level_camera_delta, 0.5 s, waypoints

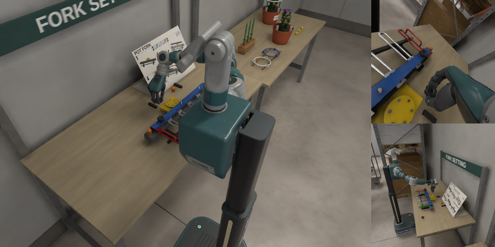R -143 963 1166, -2 100 1, -48 0 -88, 27, tips 15 23 124, 24 66 125, 7 65 125, -10 42 56, -22 42 50. Base. Camera 1074, 0 70 71, 100 0 0

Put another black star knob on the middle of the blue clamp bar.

R602469494500414498485t502516496i499493498m500492497r500501500l500500500 B500500500
